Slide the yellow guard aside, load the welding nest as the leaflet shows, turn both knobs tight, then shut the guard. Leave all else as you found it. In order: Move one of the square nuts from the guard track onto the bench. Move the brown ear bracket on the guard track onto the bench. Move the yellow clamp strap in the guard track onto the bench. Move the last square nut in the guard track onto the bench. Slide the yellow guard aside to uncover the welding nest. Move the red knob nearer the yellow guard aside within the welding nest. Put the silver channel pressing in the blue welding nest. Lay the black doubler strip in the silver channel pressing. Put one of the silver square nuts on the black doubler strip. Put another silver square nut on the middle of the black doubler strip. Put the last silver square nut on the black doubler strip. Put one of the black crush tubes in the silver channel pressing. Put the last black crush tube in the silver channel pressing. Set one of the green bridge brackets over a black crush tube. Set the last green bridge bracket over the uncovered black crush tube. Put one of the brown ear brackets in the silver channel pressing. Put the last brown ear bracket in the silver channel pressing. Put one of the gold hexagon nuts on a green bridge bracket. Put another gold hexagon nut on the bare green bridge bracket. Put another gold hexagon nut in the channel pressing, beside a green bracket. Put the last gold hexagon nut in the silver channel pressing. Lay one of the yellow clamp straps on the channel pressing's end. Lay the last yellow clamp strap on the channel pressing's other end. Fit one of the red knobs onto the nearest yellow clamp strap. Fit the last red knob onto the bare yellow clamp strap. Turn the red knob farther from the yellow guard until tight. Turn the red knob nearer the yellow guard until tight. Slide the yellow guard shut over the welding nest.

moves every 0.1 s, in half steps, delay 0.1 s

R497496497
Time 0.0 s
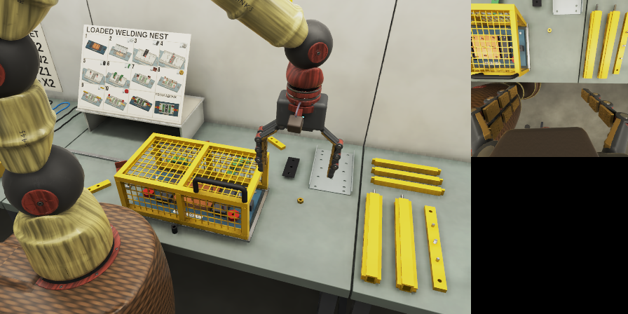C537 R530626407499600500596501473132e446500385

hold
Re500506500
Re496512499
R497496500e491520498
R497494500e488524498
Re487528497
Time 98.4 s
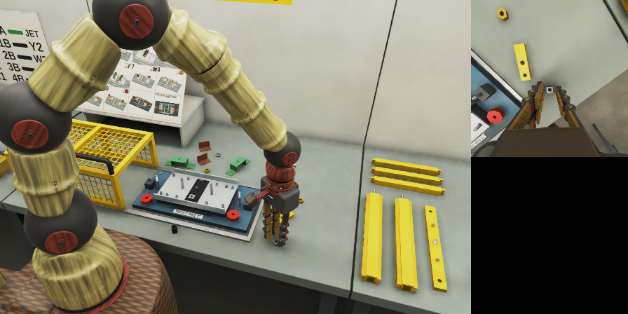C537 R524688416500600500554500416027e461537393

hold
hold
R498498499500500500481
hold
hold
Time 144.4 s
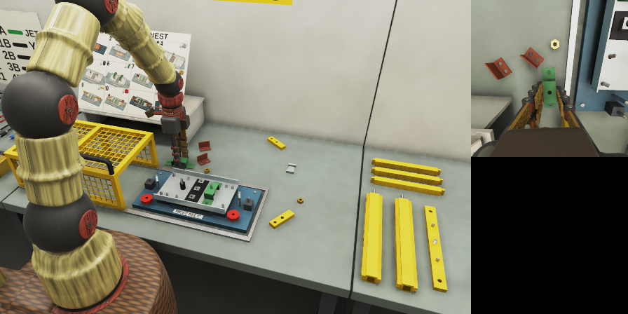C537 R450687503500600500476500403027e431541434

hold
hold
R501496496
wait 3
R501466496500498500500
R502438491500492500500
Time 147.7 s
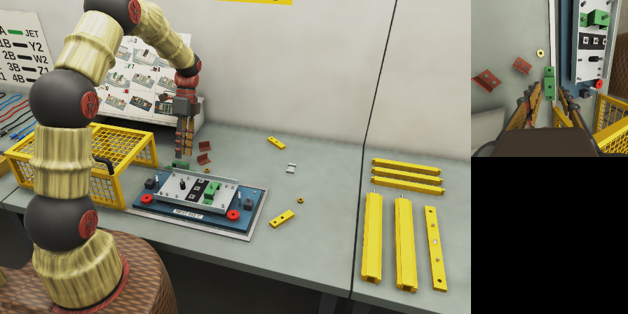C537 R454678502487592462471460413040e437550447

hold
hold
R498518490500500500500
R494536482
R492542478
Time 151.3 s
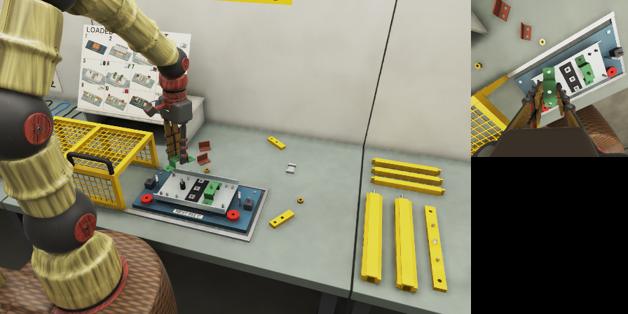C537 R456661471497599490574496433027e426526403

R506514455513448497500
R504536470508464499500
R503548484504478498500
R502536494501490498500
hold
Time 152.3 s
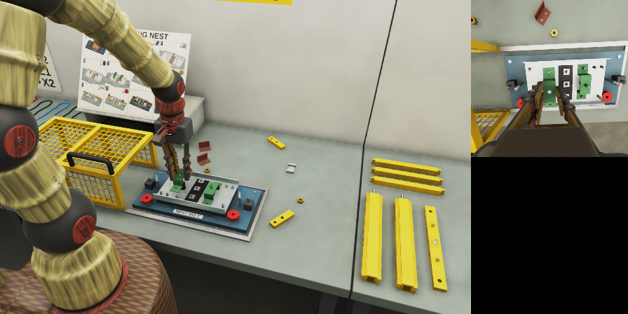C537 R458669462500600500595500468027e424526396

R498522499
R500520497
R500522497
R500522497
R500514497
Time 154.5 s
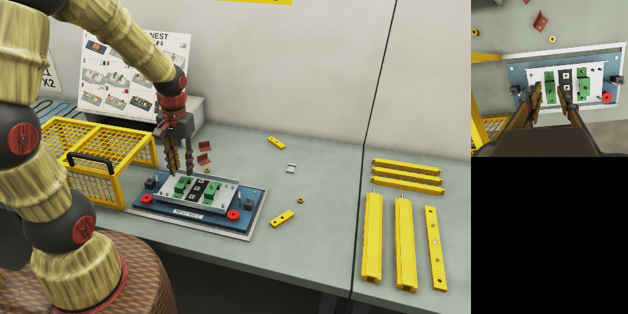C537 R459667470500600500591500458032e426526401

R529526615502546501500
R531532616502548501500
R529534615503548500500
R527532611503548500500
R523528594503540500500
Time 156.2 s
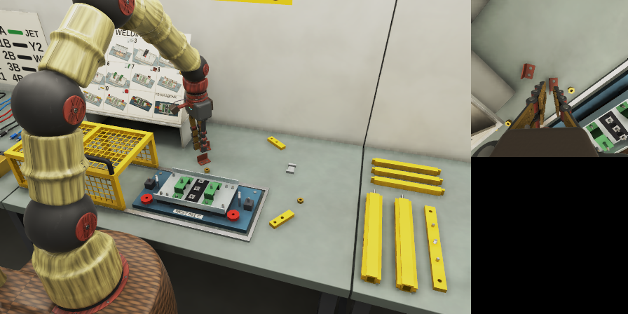C537 R469679509500600500554500416016e438542434

hold
hold
R498518496
R498536496500498500500
R498544496
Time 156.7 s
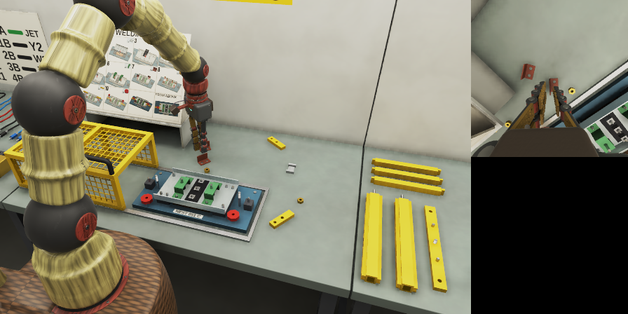C537 R469681509500600500554500416016e438543434

R501532498
R500516497
hold
R500496497
R500496497500500500484
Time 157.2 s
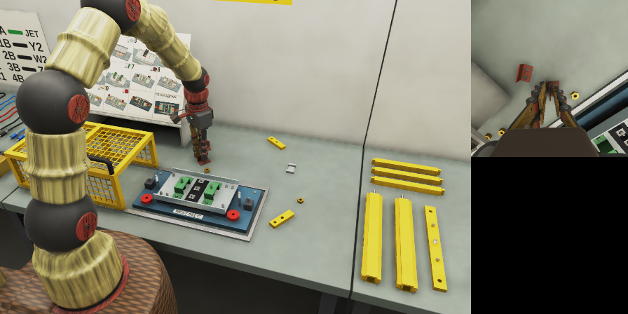C537 R469687509500600500555500417016e440546438

hold
hold
R500498497
hold
hold
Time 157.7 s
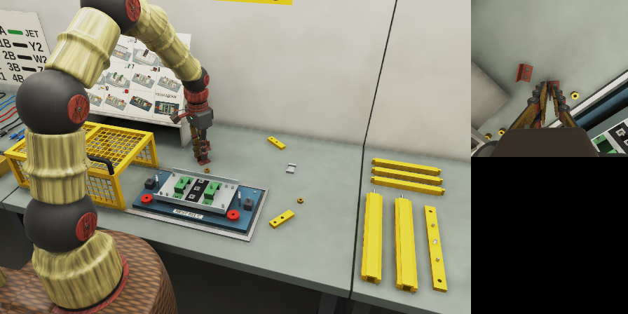C537 R469687509500600500555500417005e440546438

hold
hold
hold
hold
hold
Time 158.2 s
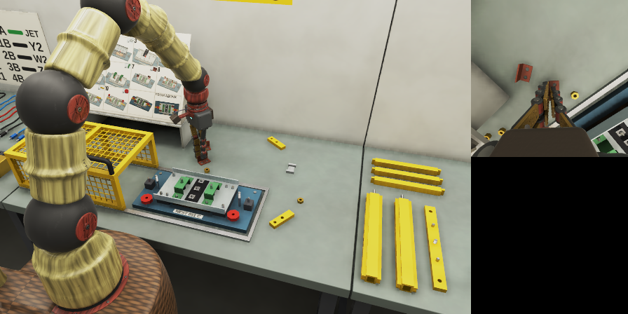C537 R469687509500600500555500417002e440546438

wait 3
R500496497
hold
hold
R502470494500494500500
R505446488500486500500
R512440473500470500500
R516458456500452500500
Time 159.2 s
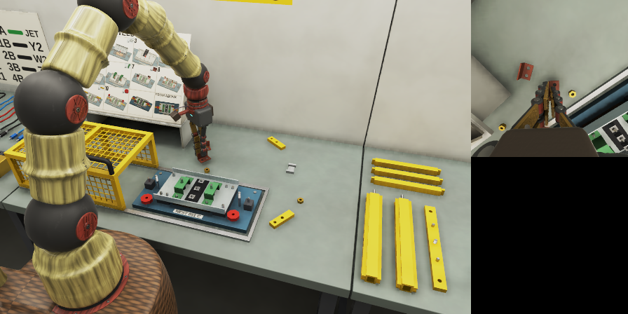C537 R469682509500600500559500419002e439543435

R524472447499438502500
R527476442498430499500
R527478439498426499500
R527478439498426499500
R527478439498426499500
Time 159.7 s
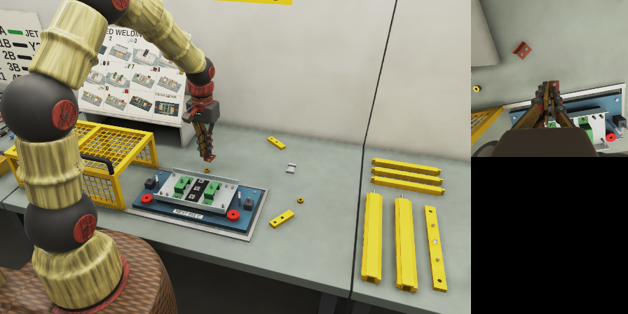C537 R475675496500600501592500460002e439537424

R527480439498426499500
R526480438498426499500
R526482441498426499500
R526486441498426499500
R527492439498426499500
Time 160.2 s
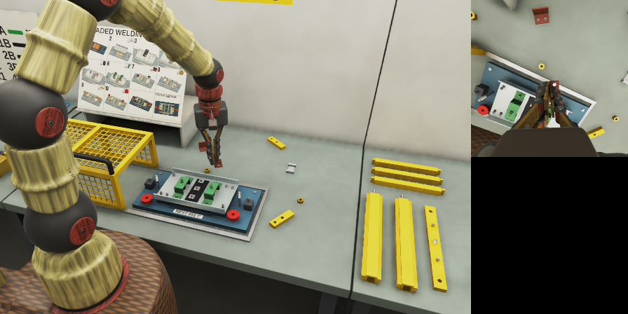C537 R482670479500600501596500529002e439532412

R527496439498424499500
R524496440498424499500
R524496440498426499500
R526500441498428499500
R522508448498438499500
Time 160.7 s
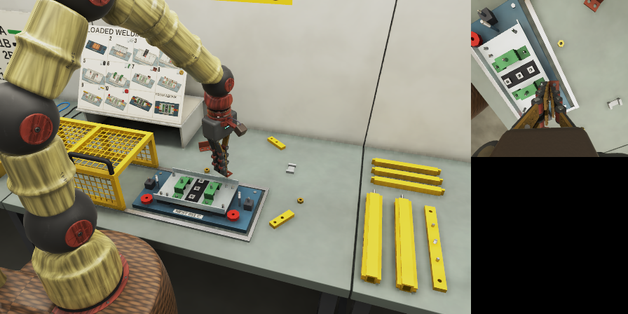C537 R488670466499600501563500577002e439530406

R516512462498452499500
R506510477498472499500
hold
hold
hold
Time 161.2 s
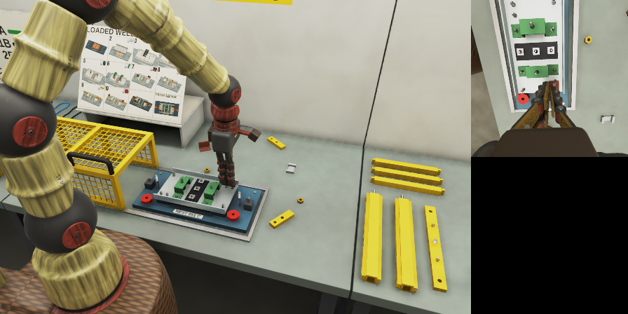C537 R492672458500600500532500595002e440530403

hold
R496506502500498500500
R495518503
R495526503
R497524500
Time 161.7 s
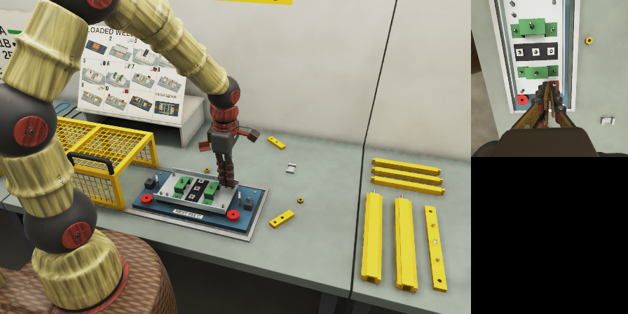C537 R491674458500600500532501595002e441531405

R497514497
hold
R497500497
hold
hold
R497500497500500500510
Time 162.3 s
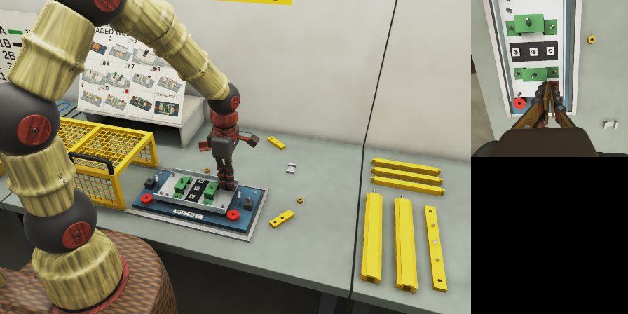C537 R491677459500600500532500595002e442532406

R497500497500500500508
hold
hold
hold
hold
R498484499
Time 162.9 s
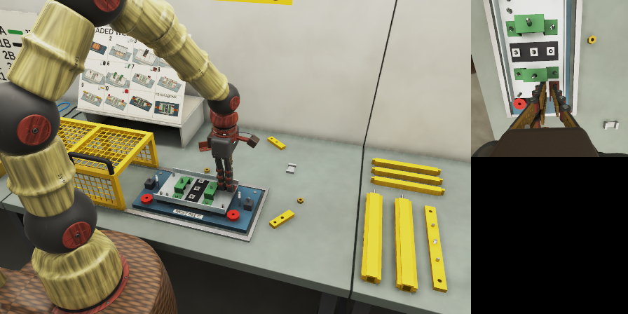C537 R491678459500600500532500595014e442532406

R498458499
R496442507500498500500
R492446519500494500503
R484466547500488500500
R473484579499482502500
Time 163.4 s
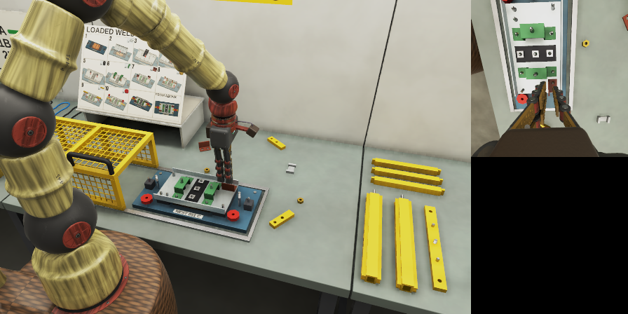C537 R490668461500600500529500596014e438529404

R464502606497476503500
R461512619497472503500
R459516622499472502500
R459516622500472503500
R460516620500472503500
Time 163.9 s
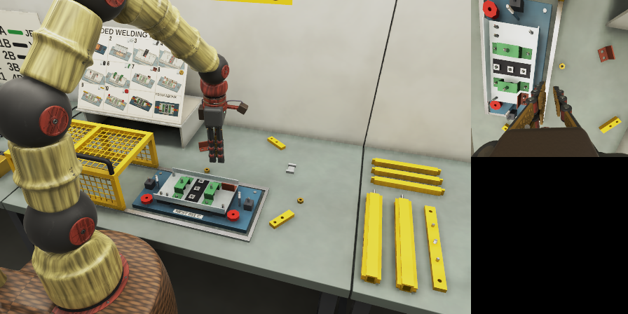C537 R482670489499600497508503600017e441536423

R461516621500470503500
R460518620500470503500
R460518620502472504500
R464518608503476503500
R472518586503480503500
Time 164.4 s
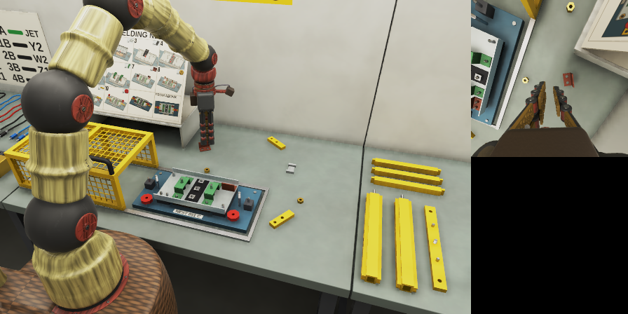C537 R472675520497600494483505598017e441548444

R482514553502486501500
R492506522
hold
R503496497
hold
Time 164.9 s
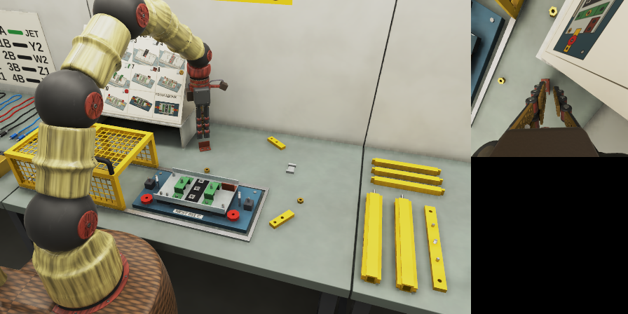C537 R469678530497600494475505597017e440553449

hold
hold
R501498498
hold
hold
R504518495
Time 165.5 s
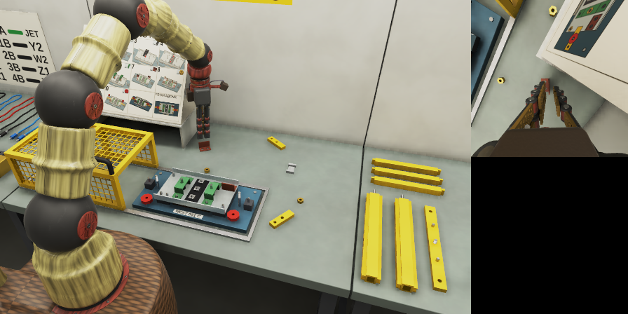C537 R469678530497600495475504597017e441553449

R507536495
R507544495
R504532498
R501518496
R498504496
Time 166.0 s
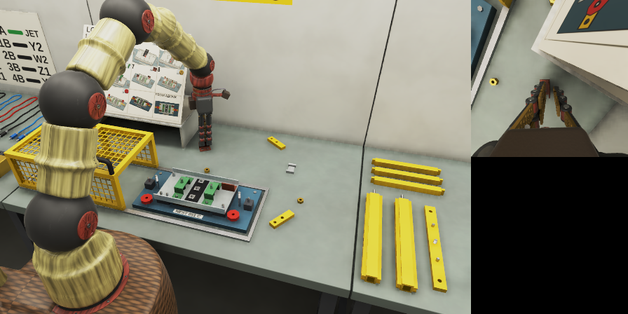C537 R470686529497600494475505597017e442556452

hold
R500496497502500501483
hold
R501498498500500500500
hold
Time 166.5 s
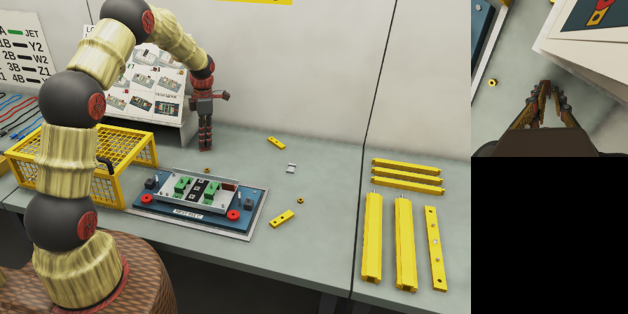C537 R470687529497600495475504597014e442557452

R498496499
hold
hold
hold
hold
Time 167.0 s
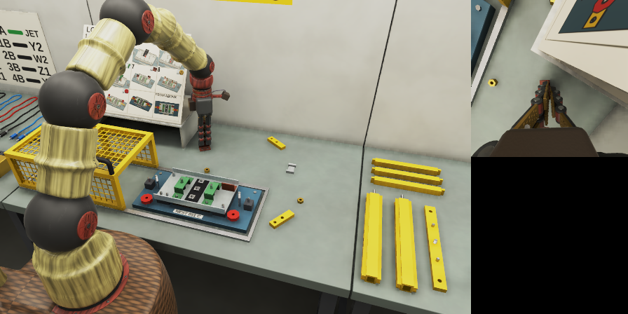C537 R470687529497600495475504597002e442557452

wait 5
R500496497
hold
hold
R498468490
R494440479500504500500
R484424450500512500500
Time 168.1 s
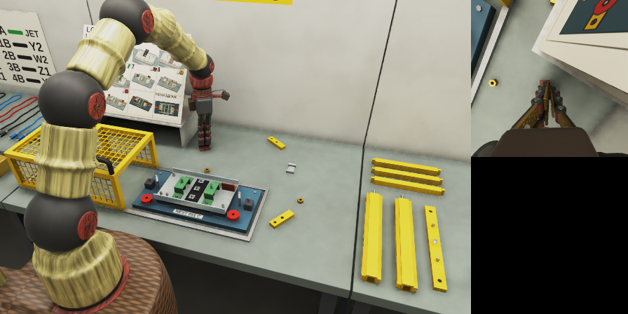C537 R469686529497600495475504597002e442556451

R473434417500520500500
R464452390500524500500
R460464376499528502500
R457476368499530502500
R457478368499532502500
